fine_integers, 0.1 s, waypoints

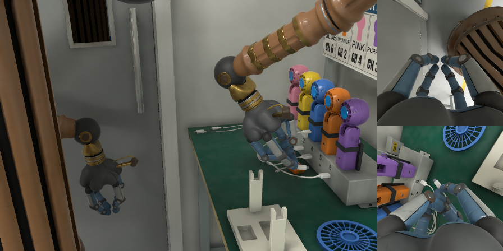R 534 -168 907, 36 -46 -81, -50 64 -59, 0, tips 0 34 114, 9 3 177, -1 -9 139, -8 3 177. L 205 281 670, 16 0 -99, 34 -94 6, 16, tips 0 18 179, 18 0 178, 0 -18 179, -17 0 178. Base. Camera -193 -755 1386, 52 76 -38, 81 -58 -4
53406,-16773,90669,-9151,26601,-8634,0,0,3420,11424,878,280,17715,-75,-865,13903,-775,266,17664,20480,28052,67040,30560,5369,2405,1584,0,1751,17854,1752,4,17848,4,-1793,17888,-1736,3,17829,0,0,0

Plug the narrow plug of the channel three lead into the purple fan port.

53908,-16907,91357,-11854,24957,-8109,93,0,3378,12022,-418,313,16916,-139,-1495,12956,427,215,16878,20517,28034,67030,30557,5371,2409,1574,0,1740,17848,1782,0,17863,5,-1777,17860,-1765,0,17844,23,-13,-6
